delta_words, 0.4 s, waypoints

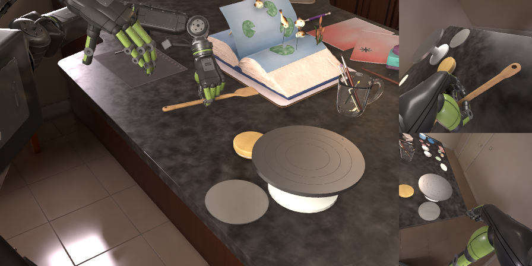R -147 380 770, 0 100 0, 98 0 -18, 96, tips 15 -12 123, 21 106 124, 4 106 125, -13 107 122, -28 104 102. L 9 752 1234, -1 100 0, -34 0 94, 0, tips 18 -36 106, 19 -56 108, 7 -45 63, -10 -43 56, -22 -42 51. Camera 794, -1 57 82, 100 1 0

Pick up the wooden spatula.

R right 0 tipaway 0 L right 6 down 1 near 24 cw 21t503479487i505522483m500501500r500500500l500500500
